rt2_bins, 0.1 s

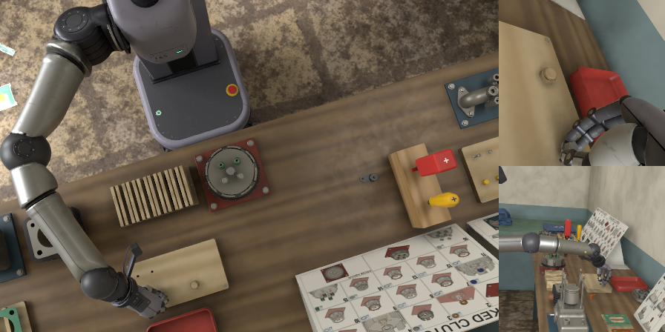R 659 -203 35, 0 0 -100, 87 49 0, 7, tips 13 29 104, 20 48 105, 5 50 106, -8 35 51. Base. Camera 548 61 1122, -11 3 -99, 31 95 0

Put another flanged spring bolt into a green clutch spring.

0 128 128 134 128 128 128 255 128 128 128 128 128 128 128 128 128 128 128 128 128 128 128
